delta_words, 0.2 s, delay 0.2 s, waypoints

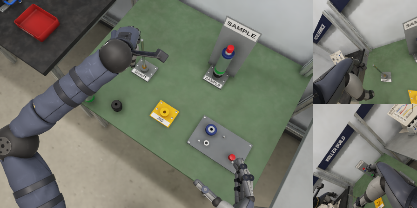R 148 595 45, -43 10 90, 90 13 42, 96, tips 15 -12 123, 21 106 124, 4 106 125, -13 107 122, -28 104 102. L -70 656 412, 0 99 11, -5 11 -99, 68, tips 15 -5 124, 24 -86 125, 6 -89 125, -10 -40 66, -21 -39 60. Camera 1052, 0 94 34, 100 0 0

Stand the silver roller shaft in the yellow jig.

R right 0 L right 6 down 63 away 85 tipaway 1 close 35t500482500i500517500m500519500r500500500l500500501
